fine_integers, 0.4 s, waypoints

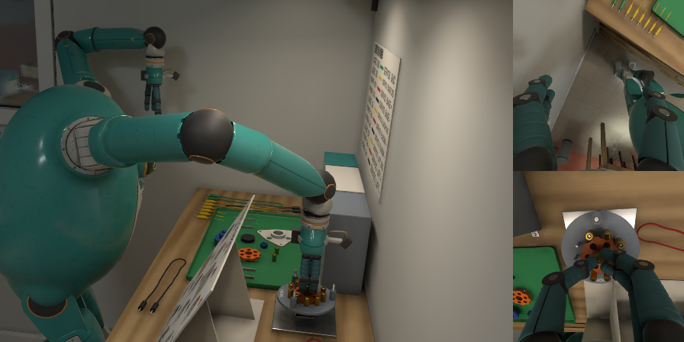R 456 -434 85, 2 3 -100, -43 -90 -4, 2, tips 0 -10 145, 12 10 146, -12 10 146. L 253 376 298, 0 0 -100, 0 -100 0, 126, tips 0 75 145, 12 -74 147, -12 -74 147. Base. Camera -51 -1385 691, 34 89 -31, 94 -34 7
45586,-43351,8537,-30315,6797,-152,250,0,-984,14452,1152,983,14605,-1151,970,14607,25276,37557,29833,-31393,2,-23,12610,0,7514,14545,1151,-7402,14657,-1152,-7402,14656,0,0,0

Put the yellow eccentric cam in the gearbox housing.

45567,-43390,8482,-30320,6793,-144,1859,0,-1951,14557,1151,1644,14672,-1152,1600,14676,25257,37560,29857,-31390,1,-31,12610,0,7514,14545,1152,-7402,14657,-1151,-7402,14656,-6,-15,0
